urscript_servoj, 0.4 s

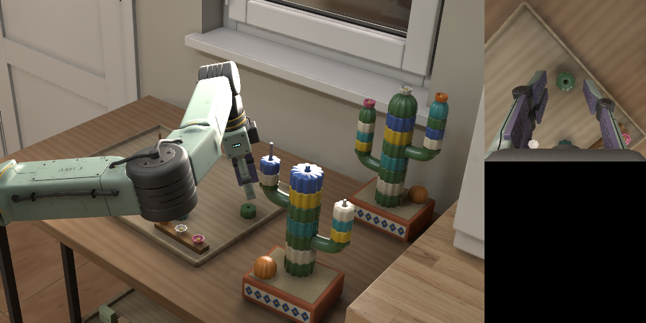R joints 67 101 -87 100 -93 88 -101, 757 -190 87, 18 -19 -97, -71 -70 1, 49. Torso joints 582. Base. Camera -208 -955 860, 67 54 -50, 64 -77 3
servoj([1.1768, 1.7610, -1.5167, 1.7522, -1.6317, 1.5444, -1.7673])
rq_move(151)
set_torso([0.582])
set_base([0.000, 0.000, 0.0000])

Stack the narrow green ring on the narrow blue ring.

servoj([1.1807, 1.7226, -1.5680, 1.7719, -1.6846, 1.4999, -1.7358])
